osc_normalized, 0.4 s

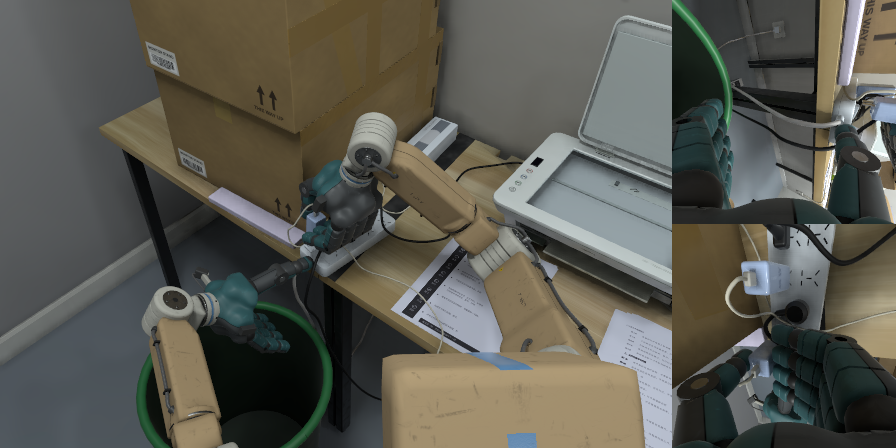R 613 -383 838, 35 5 -93, -93 13 -35, 24, tips 0 -55 181, 43 -5 173, 14 -5 173, -14 -5 173, -43 -5 173. L 636 -275 703, -19 -84 -50, -11 -49 86, 156, tips 0 89 183, 43 -93 183, 14 -93 183, -14 -93 183, -43 -93 183. Camera 67 212 1632, 47 -54 -69, -76 -65 -1

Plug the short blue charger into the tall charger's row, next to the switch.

[-0.045, -0.044, -0.021, -0.019, 0.026, -0.003, 0.88, 0.000, 0.000, 0.000, 0.000, 0.000, 0.000, 0.000, 0.000, 0.000, 0.000, 0.000, 0.000, 0.000, 0.000, 0.000, 0.000, 0.000, 0.000, 0.000, 0.000, 0.000, -1.00, 0.000, 0.058, -0.022, 0.000, 0.000, 0.000, 0.000, 0.000, 0.000, 0.000, 0.000, 0.000, 0.000, 0.000, 0.000]
